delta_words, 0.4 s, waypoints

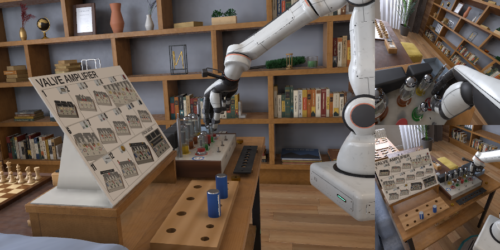R 78 285 1389, -12 99 1, -30 -4 95, 12, tips 21 48 176, 33 82 178, 8 83 177, -15 61 80, -31 60 72. Base. Camera 1178, -1 20 98, 100 6 0

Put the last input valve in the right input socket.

R right 1 down 7 tipnear 1 close 12t504529489i498486495m500487494r500500500l501499500 B500500500
